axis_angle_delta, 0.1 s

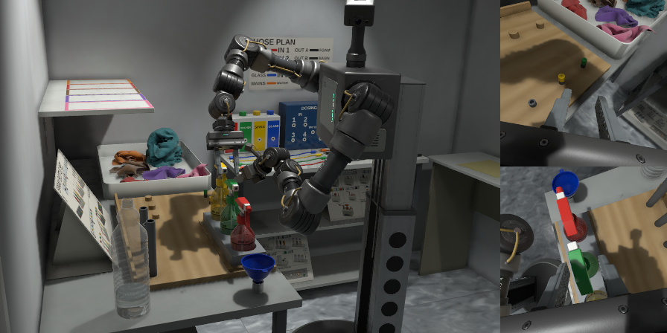R 473 190 254, -9 49 -87, 98 18 0, 42. L 430 -118 120, 63 -52 -58, -66 -75 -3, 35. Base. Camera 511 1618 695, -7 -96 -29, -100 7 2

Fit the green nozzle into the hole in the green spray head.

right position: -0.8 0.0 -0.6; rotation: -0.02 -0.01 1.00 3.5
left position: 2.9 -2.8 -0.3; rotation: 0.31 0.69 0.66 6.0
